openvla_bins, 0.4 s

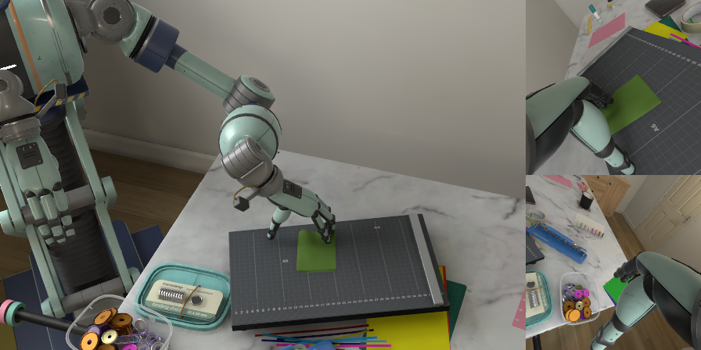R -341 61 1219, 8 73 68, 39 60 -70, 96, tips 15 -12 123, 21 106 124, 4 106 125, -13 107 122. L 72 120 1450, 3 71 71, -100 -2 7, 96, tips 15 9 124, 21 -103 125, 4 -103 126, -12 -104 122. Camera 1891, -8 -73 -68

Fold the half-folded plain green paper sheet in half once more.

128 128 128 128 128 128 255 128 128 128 128 128 128 128 128 128 128 128 128 129 117 139 127 114 115 255 128 128 128 128 128 128 128 128 128 128 128 128
